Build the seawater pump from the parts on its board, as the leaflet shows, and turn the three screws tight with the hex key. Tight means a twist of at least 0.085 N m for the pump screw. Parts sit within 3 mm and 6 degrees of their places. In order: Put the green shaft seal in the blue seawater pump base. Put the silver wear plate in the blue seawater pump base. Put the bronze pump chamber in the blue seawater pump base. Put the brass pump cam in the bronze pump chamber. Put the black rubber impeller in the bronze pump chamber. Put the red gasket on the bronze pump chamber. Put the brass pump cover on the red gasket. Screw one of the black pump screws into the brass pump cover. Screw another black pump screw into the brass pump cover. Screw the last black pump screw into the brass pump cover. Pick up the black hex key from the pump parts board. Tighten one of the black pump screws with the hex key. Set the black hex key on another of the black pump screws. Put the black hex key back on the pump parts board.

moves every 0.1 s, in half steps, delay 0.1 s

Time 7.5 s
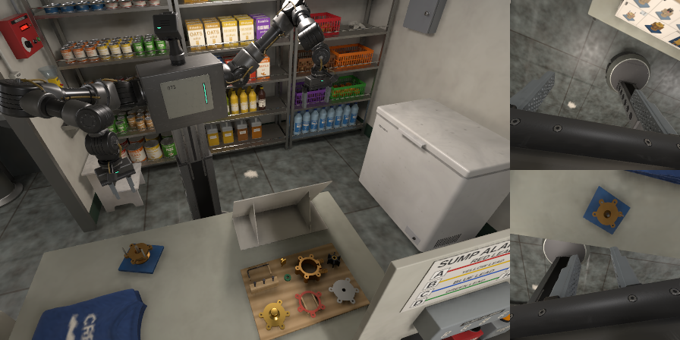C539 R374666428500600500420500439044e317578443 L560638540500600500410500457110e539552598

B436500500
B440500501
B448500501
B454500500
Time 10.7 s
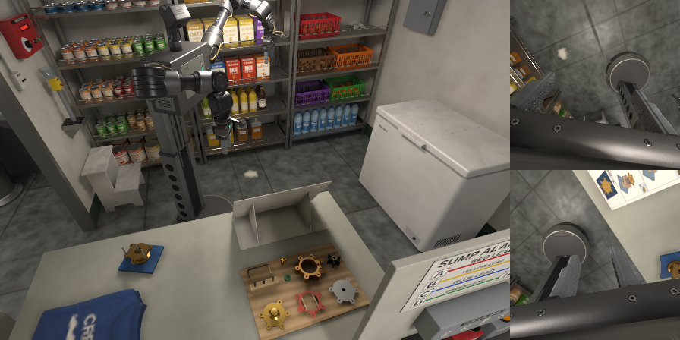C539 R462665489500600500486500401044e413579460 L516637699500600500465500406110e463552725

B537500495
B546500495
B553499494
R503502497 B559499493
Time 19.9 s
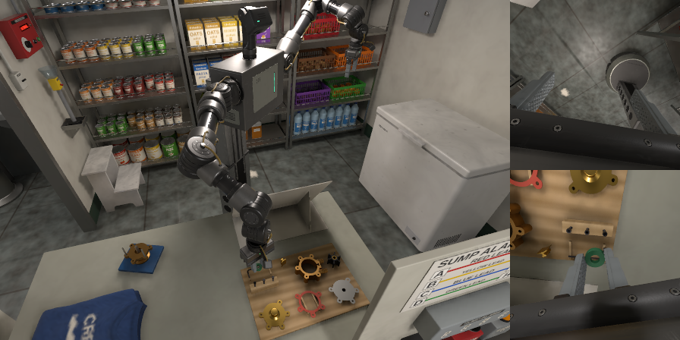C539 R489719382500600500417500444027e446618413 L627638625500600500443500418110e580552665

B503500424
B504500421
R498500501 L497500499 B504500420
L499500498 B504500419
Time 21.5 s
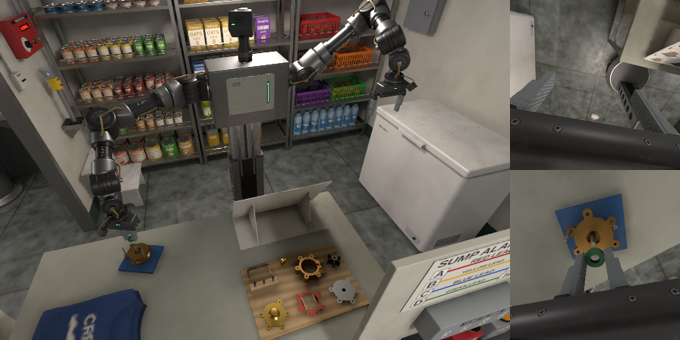C539 R366719416500600500401500511027e354618468 L629637511500600500403500474110e619552572

R502500499
hold
hold
hold
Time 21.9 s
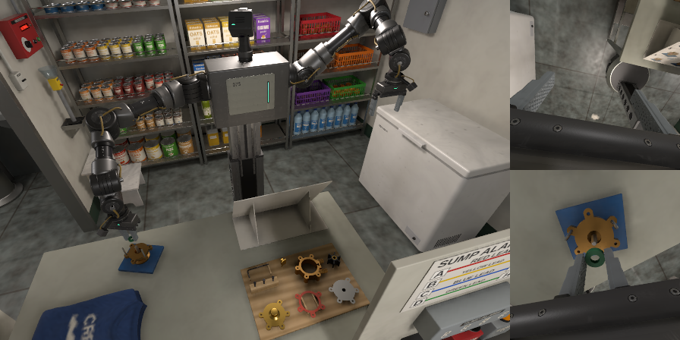C539 R366719416500600500401500511027e354618467 L630638511500600500403500474110e620552572

R501506497
R500512496
R501520497
R499524498
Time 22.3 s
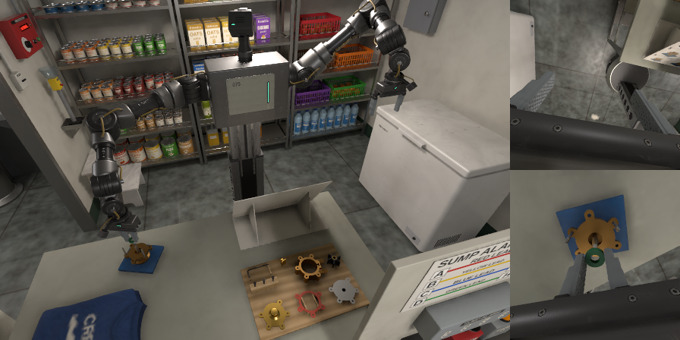C539 R366722415500600500401500511027e355619466 L630637511500600500403500474110e619552572

R500524500
R500524500
R500522500
R502518499
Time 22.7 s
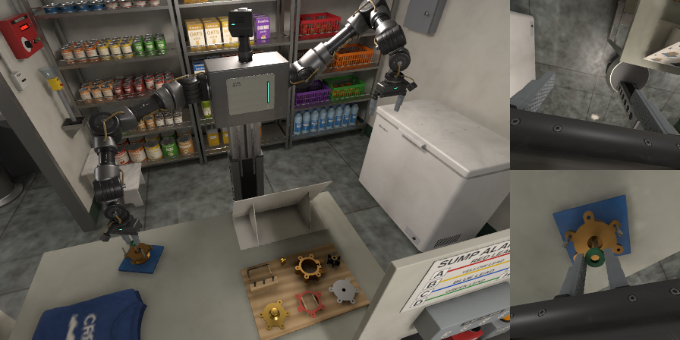C539 R366726415500600500401500511027e357622465 L629637511500600500403500474110e620552572

hold
R500502500
hold
hold
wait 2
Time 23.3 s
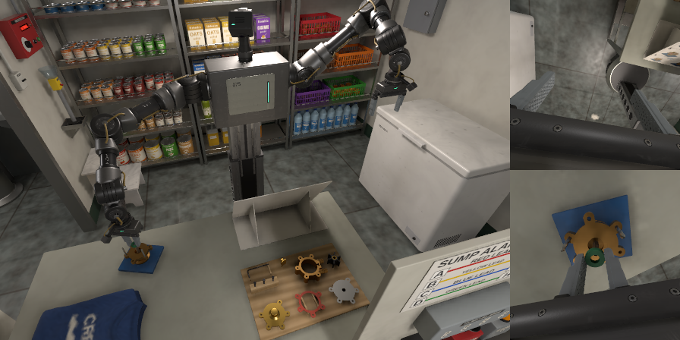C539 R367728415500600500401500511027e357623465 L630637511500600500403500474110e619552572

R498502501
R496506502
R497508503
R499510503
R500512500
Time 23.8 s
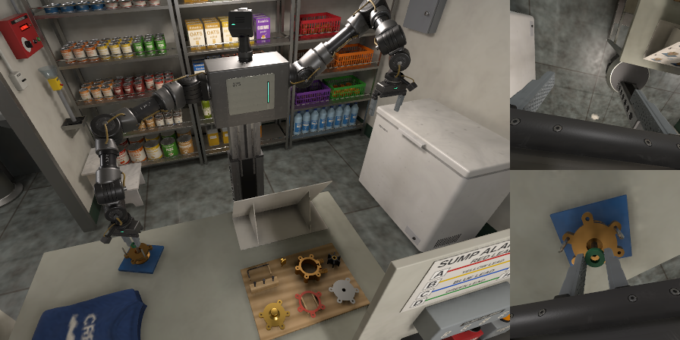C539 R366729415500600500401500511027e357624465 L630637511500600500403500474110e619552572

R502512499
R502510499
R500510500
R500512500
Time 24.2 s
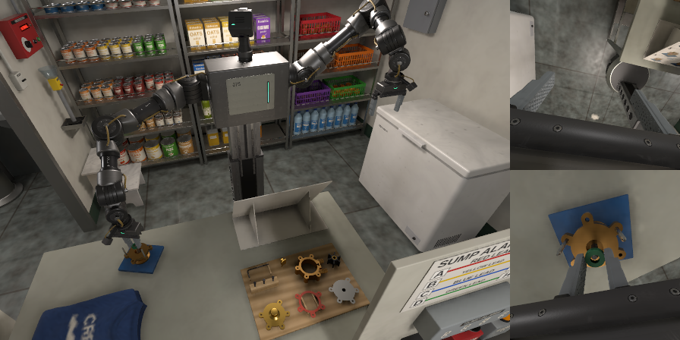C539 R366731415500600500401500511027e358625464 L630637511500600500403500474110e619552572

R500512500
R500514500
R500512500
R500512500
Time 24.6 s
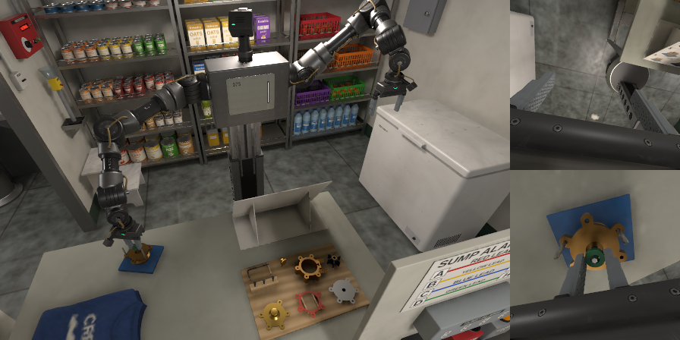C539 R366734415500600500401500511027e359627464 L630637511500600500403500474110e619552572

R500512500
R500512500
R500512500
R500512500
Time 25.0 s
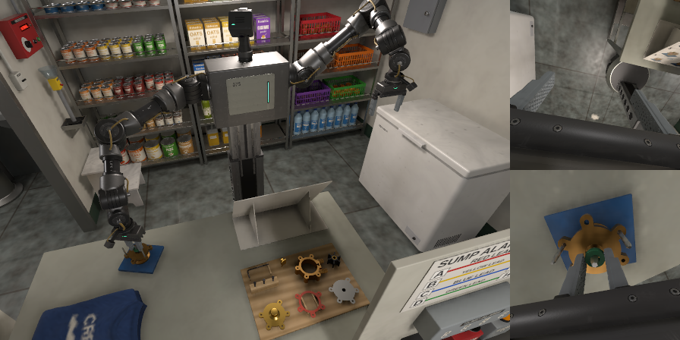C539 R366736415500600500401500511027e360628463 L630637511500600500403500474110e619552572

R500510500
R500512500
R498512501
R498512501
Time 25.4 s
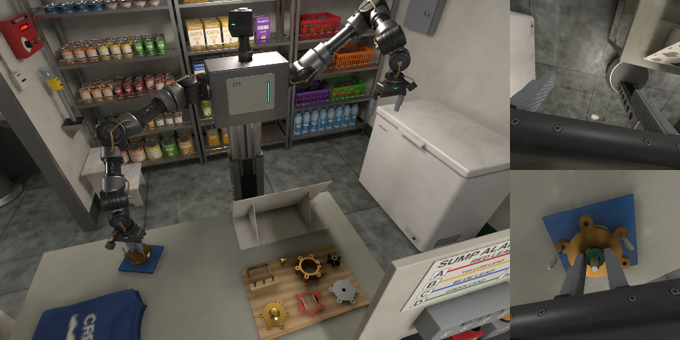C539 R366739415500600500401500511027e360630463 L630637511500600500403500474110e619552572

R500500500
hold
hold
hold
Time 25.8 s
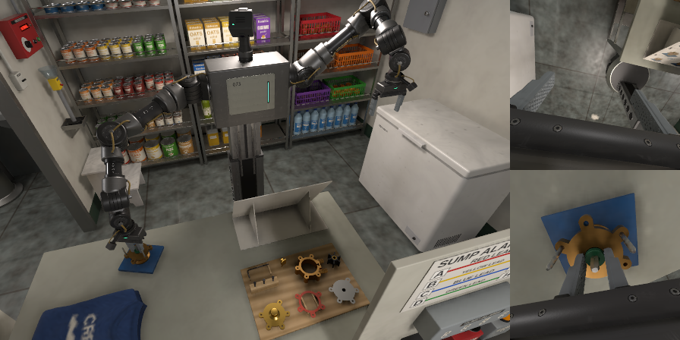C539 R366739415500600500401500511027e360630463 L630638511500600500403500474110e620552572

hold
hold
R500500500500500500515
R497500499500500500510
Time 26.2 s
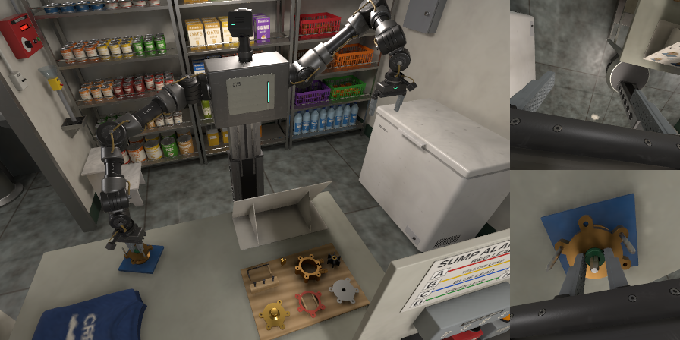C539 R366739415500600500401500511027e360630463 L630637511500600500403500474110e619552572

hold
hold
hold
hold
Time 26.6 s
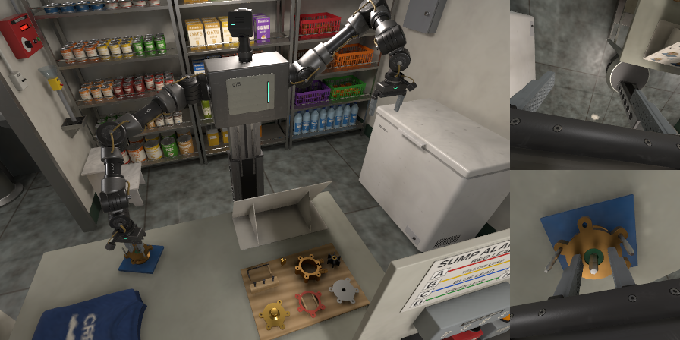C539 R366739415500600500401500511037e360630463 L630637511500600500403500474110e619552572

R502490499
R500480500
R500460500
R499442503500500500540
R496424500500504500540
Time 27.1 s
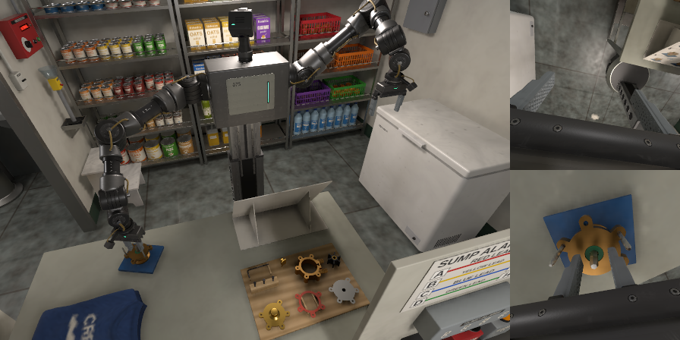C539 R366735415500600500401500511037e359627464 L630637511500600500403500474110e619552572

R489422500503508501540
R480446498503520501540
R471476497500532500529
R463498496500538500500
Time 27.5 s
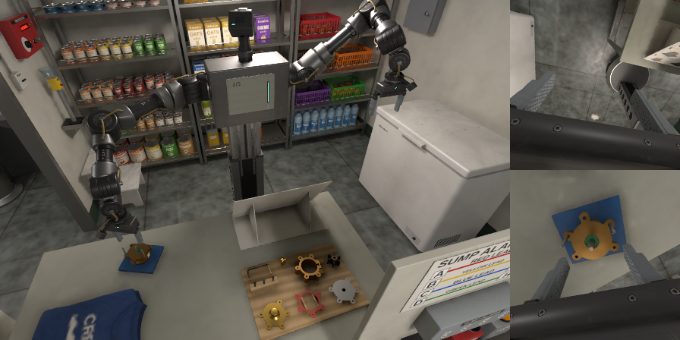C539 R364721415500600500401500517085e355620467 L630637512500600500403500474110e619552572

R461502495500538500500
R463502494500538500500
R463502496500536500500
R469502498500532500500
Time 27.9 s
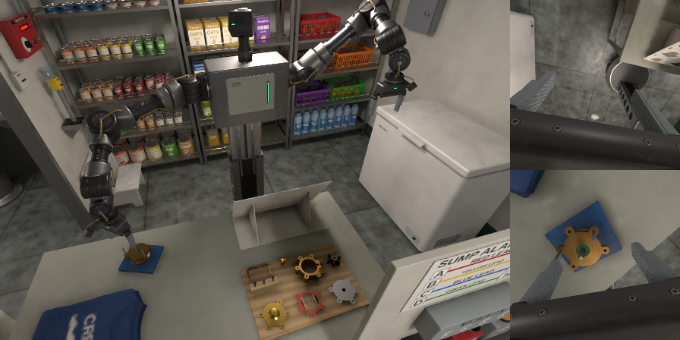C539 R357721414500600500409500542100e354621468 L629637511500600500403500474110e619552572

R475500498500526500500
R481500497500518500500
R488500498501512502500
hold
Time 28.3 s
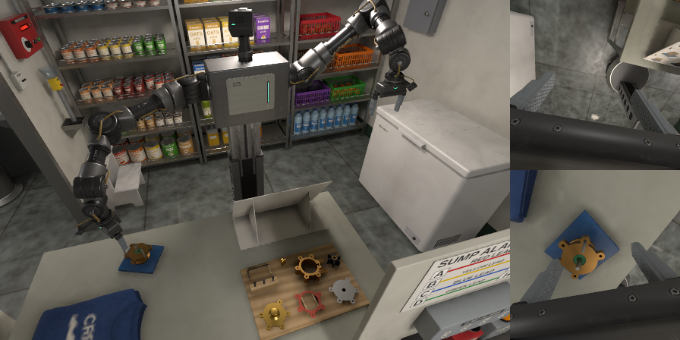C539 R351721414500600500419500559100e354622467 L630637511500600500403500474110e619552572

hold
R500500500
hold
hold
B500500502
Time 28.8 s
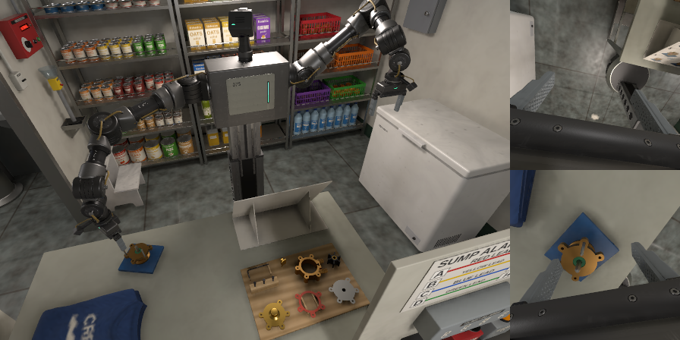C539 R351721413499600501420499560100e354623467 L630637511500600500403500474110e619552572

B501500508
B502500517
B502500527
R504498498 B503500535
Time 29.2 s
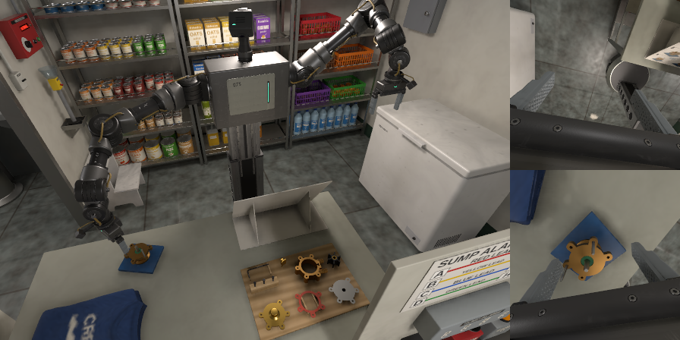C539 R356721409500600500418499558100e357623464 L631637516500600500404500471110e619552575

R504498498 L503502503 B504500543
R504498498 B504500551
L502500504 B504500558
B505500564
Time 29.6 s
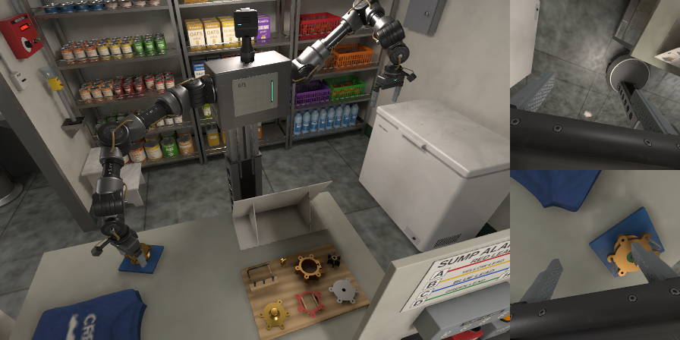C539 R384721389499600500410499544100e377623442 L638637539500600500410500456110e617552597

R503498501 B506500569
B507500574
B507500577
B507501580
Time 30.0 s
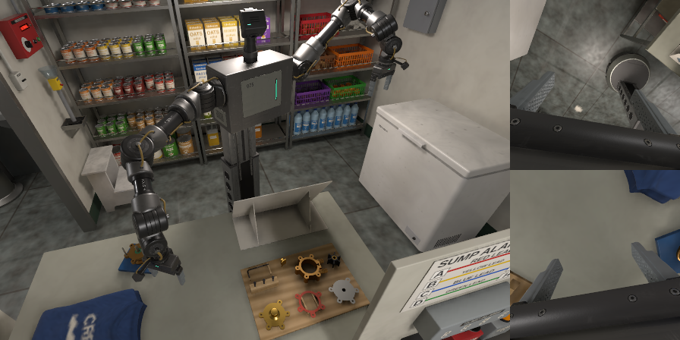C539 R426721370499600500403499524100e408623421 L642637571500600500422500438110e608552623

R500500500 B507501583
B507501583
B507501584
L499500503 B507501581
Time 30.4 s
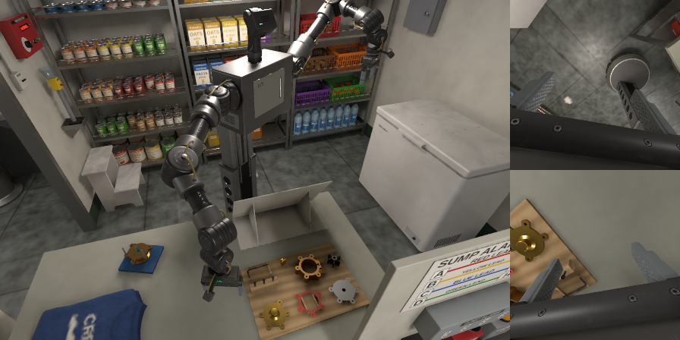C539 R471721360499600500400499502100e437623407 L638637604500600500437500422110e596552644

B507501580
B507501577
B506500571
B506500567
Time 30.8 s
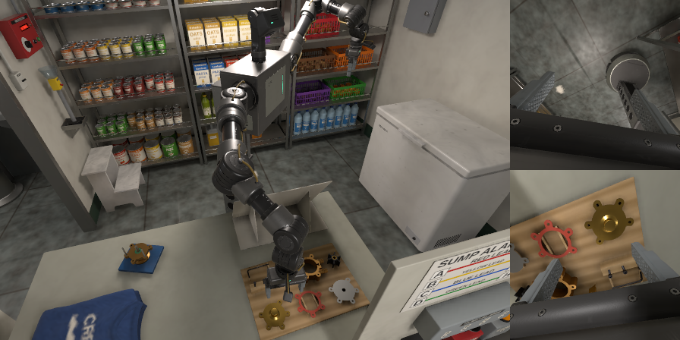C539 R526721362499600500403499476100e486623398 L624638640500600500459500409110e571552671

B505500562
B505500555
R497500499 B504500546
L501498497 B503500540
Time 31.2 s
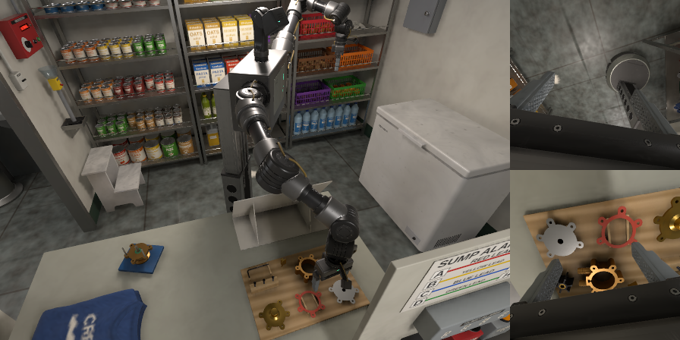C539 R560721370499600500408499460100e515623400 L611638662500600500475500403110e553552682

R497500499 B502500531
R497500499 B502500522
R497500497 L499500498 B502500513
R497500497 L501500497
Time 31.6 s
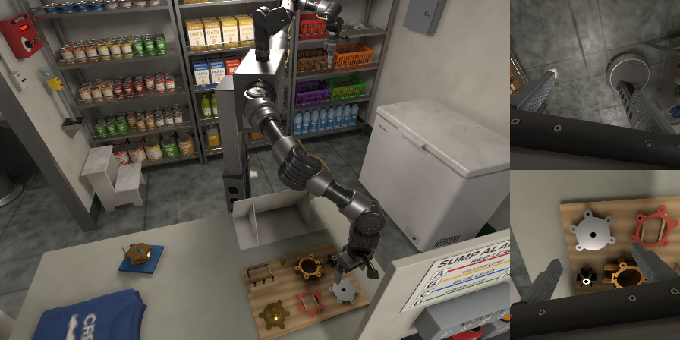C539 R573721375499600500411499454100e526623402 L604637669500600500482500402110e546552686

hold
hold
hold
hold
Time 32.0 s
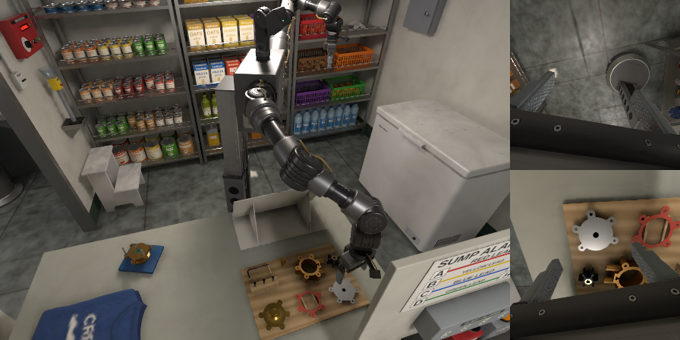C539 R574721375499600500411499454100e527623402 L604637669500600500482500402110e545552686

hold
hold
hold
hold
R500508500
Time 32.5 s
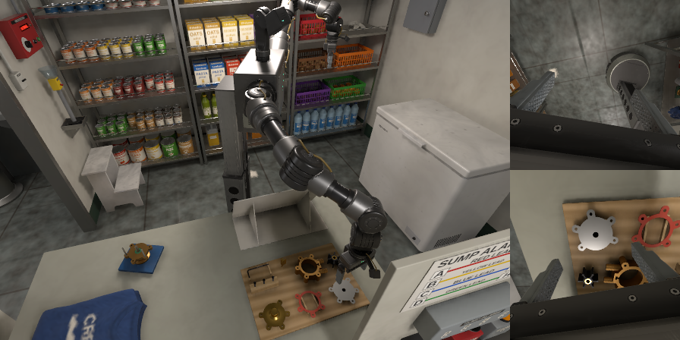C539 R574721375499600500411499454100e527623402 L604637669500600500482500402110e545552686

R498518501
R498536501
R498552501
R496574502
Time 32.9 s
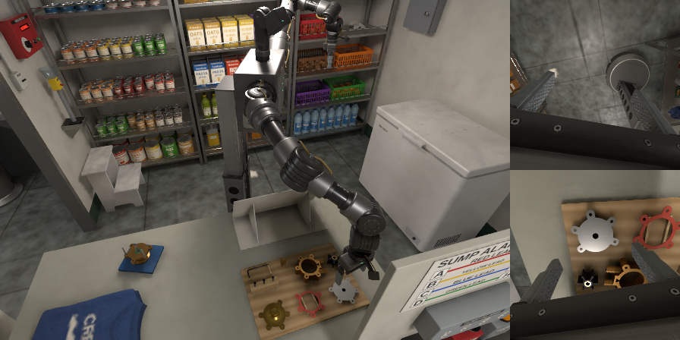C539 R574725375499600500411499454100e528625402 L604637669500600500482500402110e545552686

R495586504501500497500
R496584502
R498572501
R500556500
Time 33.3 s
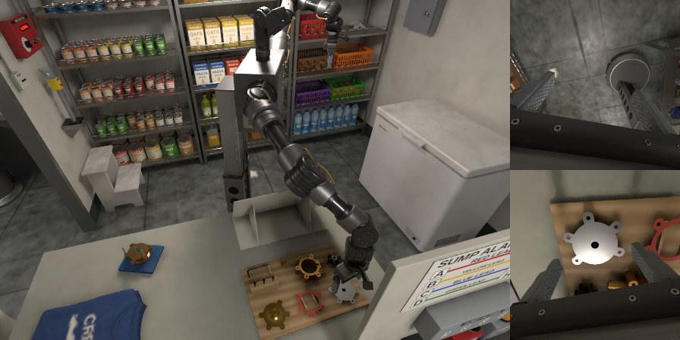C539 R573740376500600500411500454100e532634406 L604637669500600500482500402110e545552686

R499540503
R500526500
R501520502
hold
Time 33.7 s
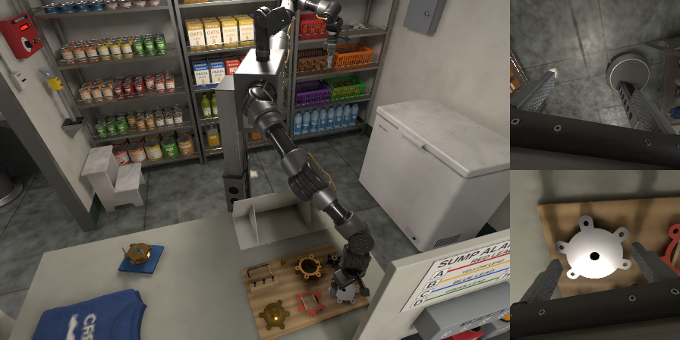C539 R573750376500600500411500454100e536643410 L604637669500600500482500402110e545552686

hold
R499500498
hold
hold
R501500502499502503500
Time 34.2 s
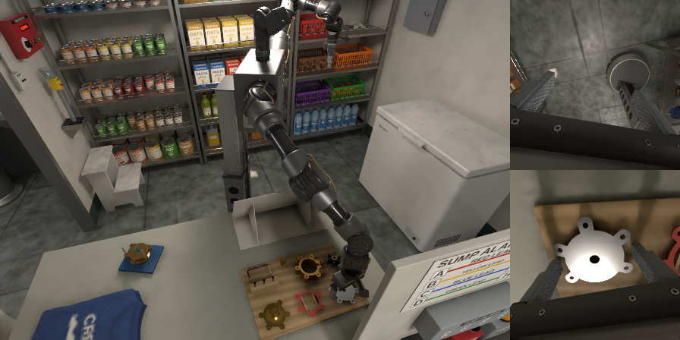C539 R573751376500600500411500454100e536643410 L604637669500600500482500402110e545552686

R501500502499502503460
R501500502500500500460
R500500500500500500460
R499500498500500500460
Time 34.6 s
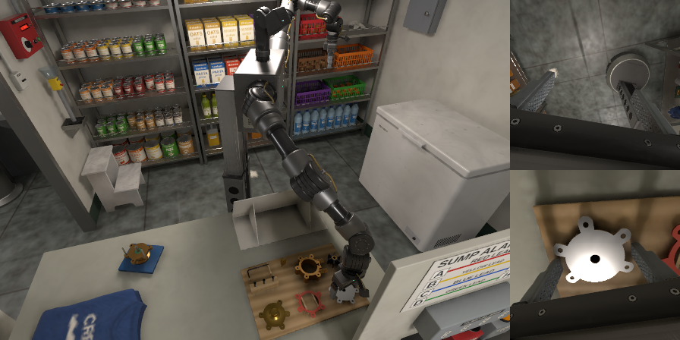C539 R573751376499600500411499454092e536643410 L604637669500600500482500402110e545552686

R500500500500500500460
R500500500500500500490
R500498500500500500490
R500490500500500500490
R500480500
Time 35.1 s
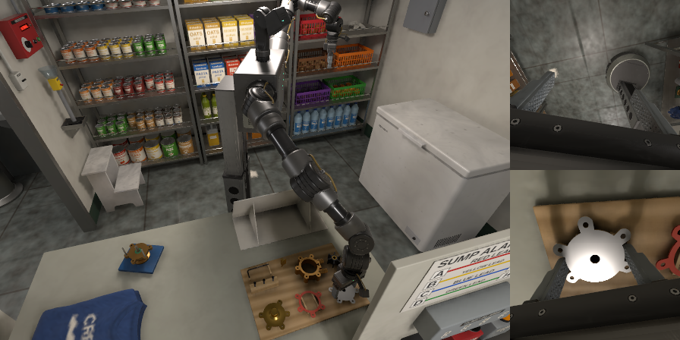C539 R573751376499600500411499454080e536643410 L604637669500600500482500402110e545552686

R500464500
R498450501
R496432500500498500500
R494424501500492500500
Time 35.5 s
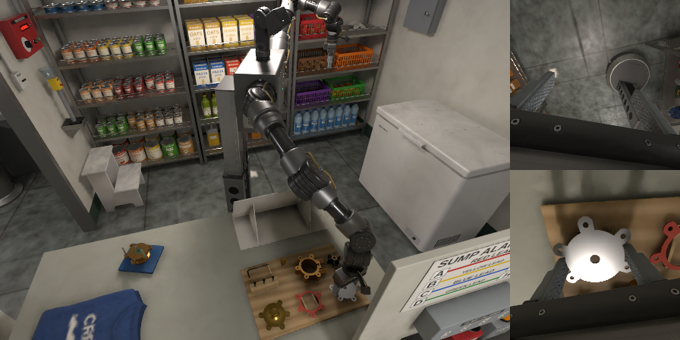C539 R573745376500600500411499454080e534638407 L604637669500600500482500402110e545552686

R492434497500480500500
R489450494502468499500
R486462493503462501500
R485462491501460502500
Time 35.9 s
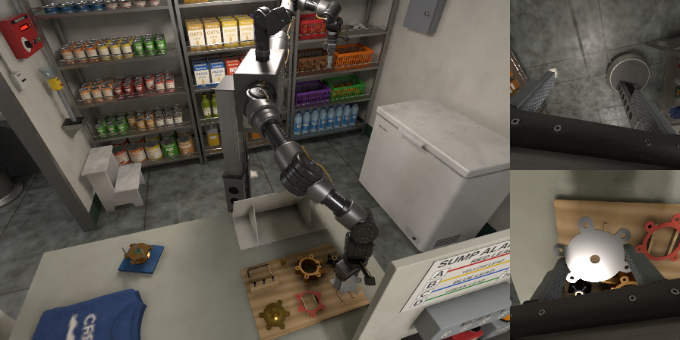C539 R571731375500600500419500441080e526627402 L604637669500600500482500402110e545552686

R485464491500462500500
R486464493500462500500
R487468495500468500500
R491474495500474500500
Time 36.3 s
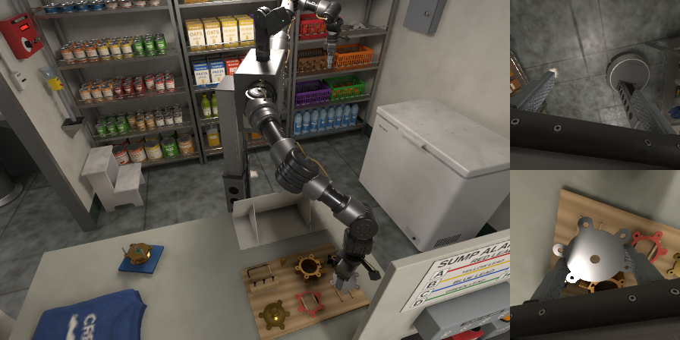C539 R569725373500600500435500424080e523623401 L604637669500600500482500402110e545552686

R494482496500482500500
R495488498500488500500
hold
hold
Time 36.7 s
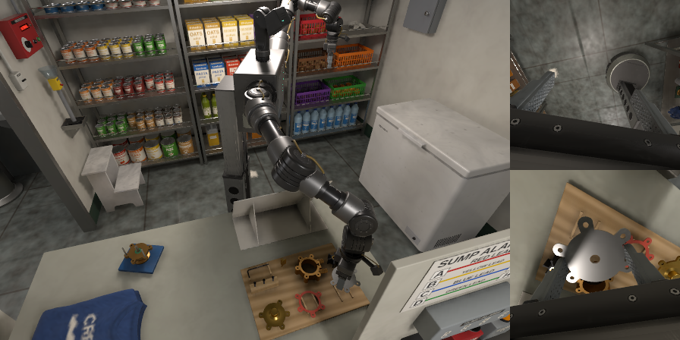C539 R567721373500600500448500415080e521621400 L604637669500600500482500402110e545552686

hold
B500500498
B499500492
B498500483
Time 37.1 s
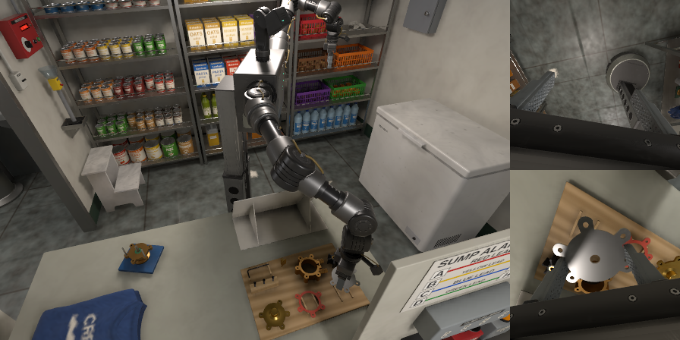C539 R566721372500600500447500415080e519621399 L605638668500600500481500402110e546552686

B498500474
R497500497 L498498496 B497500465
R497500497 B496500457
B496500450
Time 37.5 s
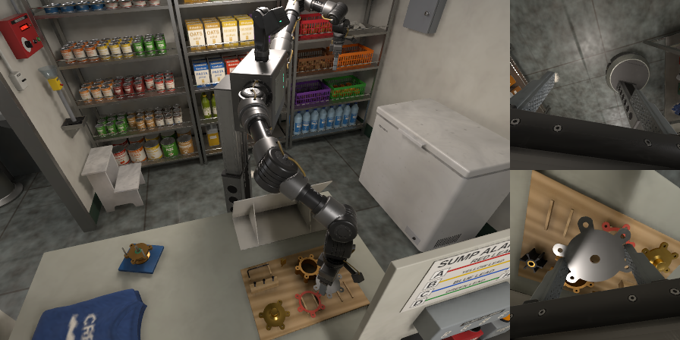C539 R545721366500600500439499421080e502621398 L614638657500600500472500404110e557552680

L500500500 B496500443
R498498501 B495500436
B494500430
L499498498 B493500426
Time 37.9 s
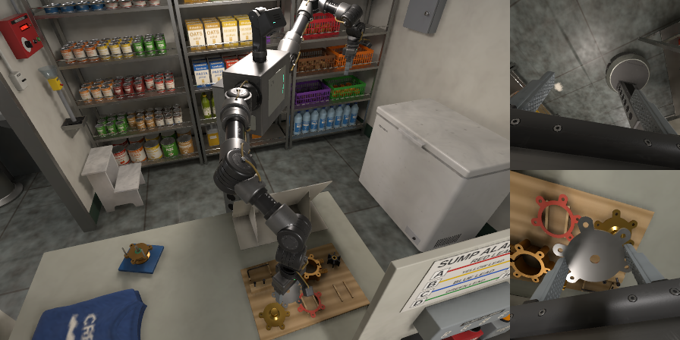C539 R507721360500600500425500434080e470621399 L629638632500600500455500411110e577552666

L497498499 B493500422
R496498500 B493500420
Re503492497 B493501417
B493501417
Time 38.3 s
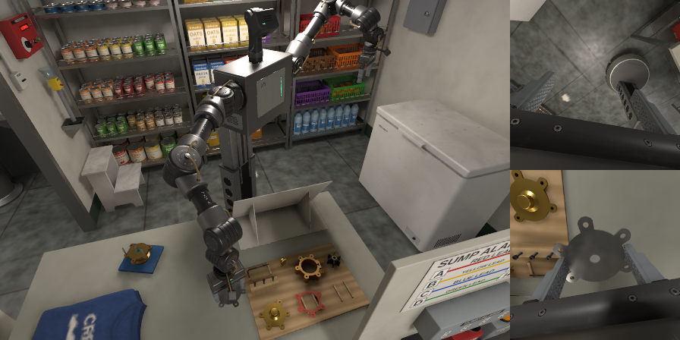C539 R456721362500600500412500453080e430620409 L639637598500600500435500424110e597552643

B493501418
B492501417
B493500420
B493500424
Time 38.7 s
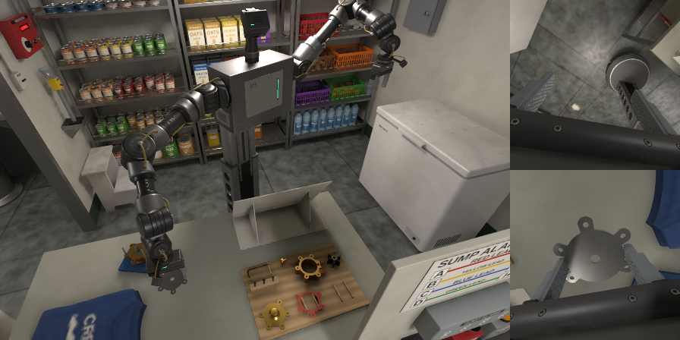C539 R406721377500600500403500476080e393620429 L642637562500600500418500442110e611552615

B494500427
B494500432
R503498501 B495500437
B495500445
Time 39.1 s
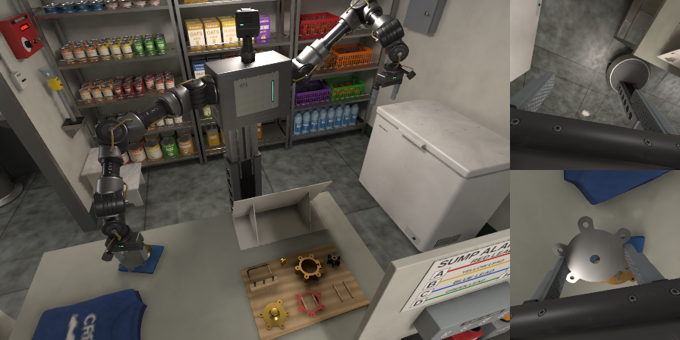C539 R372721396500600500400500494080e371620447 L637637534500600500409500458110e617552595

R503498501 B496500452
R504498498 B496500459
L502500504 B497500468
B498500477
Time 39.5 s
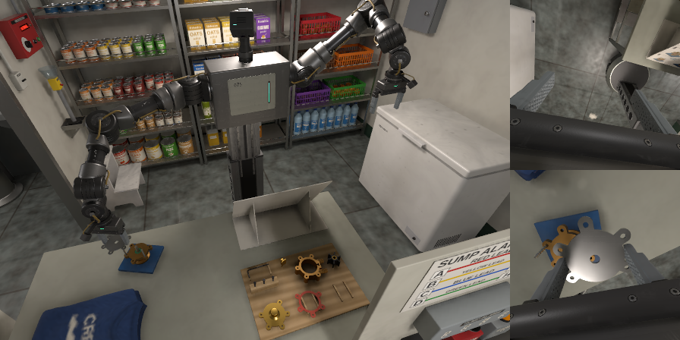C539 R348721416500600500400500509080e352620469 L630637514500600500404500472110e619552574

B499500486
R504498498 L503502503 B499500494
R504498498
hold
